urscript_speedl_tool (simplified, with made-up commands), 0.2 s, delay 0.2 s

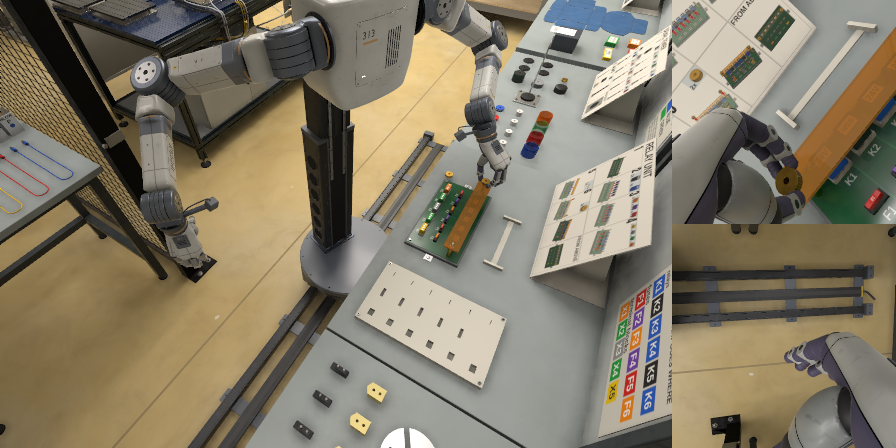R -401 808 606, -21 71 67, 21 70 -68, 96, tips 15 -12 123, 21 106 124, 4 106 125, -13 107 122, -28 104 102. L 466 827 843, 0 100 1, -61 0 79, 18, tips 16 -30 124, 23 -63 125, 5 -63 124, -10 -41 58, -21 -40 52. Base. Camera 910, -1 78 63, 100 2 0

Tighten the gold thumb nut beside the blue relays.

right: speedl(in_tool([0.000, 0.000, 0.000, 0.00, 0.00, 0.00]), a=5)
right: rq_move(0)
right: set_thumb([0.000, 0.000, 0.000])
right: set_index([0.000, 0.000, 0.000])
right: set_middle([0.000, 0.000, 0.000])
right: set_ring([0.000, 0.000, 0.000])
right: set_little([0.000, 0.000, 0.000])
left: speedl(in_tool([-0.004, 0.000, 0.000, -0.02, 0.02, 1.29]), a=5)
left: rq_move(246)
left: set_thumb([0.000, 0.000, 0.000])
left: set_index([0.000, 0.000, 0.000])
left: set_middle([0.000, 0.000, 0.000])
left: set_ring([0.000, 0.000, 0.000])
left: set_little([0.000, 0.000, 0.000])
set_base([0.000, 0.000, 0.00])
